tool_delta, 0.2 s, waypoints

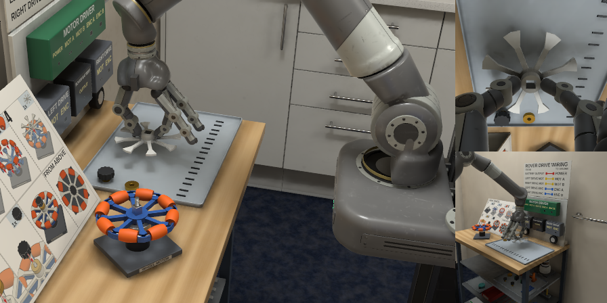R -138 763 1377, 6 100 -1, 98 -7 -20, 26, tips 0 -26 176, 30 110 169, 0 23 178, -30 109 170. Camera 1640, 3 51 86, 100 -5 0

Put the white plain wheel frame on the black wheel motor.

R463511468500501489485t500509497i500494504m500488496r500496502
